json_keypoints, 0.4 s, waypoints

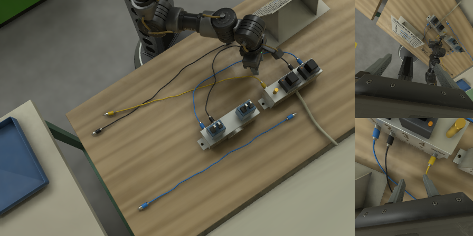R 479 -191 58, 27 5 -96, 17 -98 0, 46. L 458 1 571, 0 0 -100, 0 -100 0, 110. Base. Camera 535 -691 1111, -19 18 -96, 87 48 -8
{"right": {"points": [447.0, -196.9, 174.1, 473.2, -159.0, 58.5, 484.6, -223.8, 58.5]}, "left": {"points": [457.8, 0.9, 690.8, 457.7, -64.0, 570.8, 457.6, 66.0, 570.8]}, "base": [0.0, 0.0, 0.000]}

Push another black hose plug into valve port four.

{"right": {"points": [367.5, -193.6, 167.5, 381.5, -151.1, 51.4, 420.9, -203.7, 55.6]}, "left": {"points": [457.1, 0.8, 691.0, 457.1, -64.2, 571.0, 457.1, 65.8, 571.0]}, "base": [-0.1, 0.0, 0.000]}
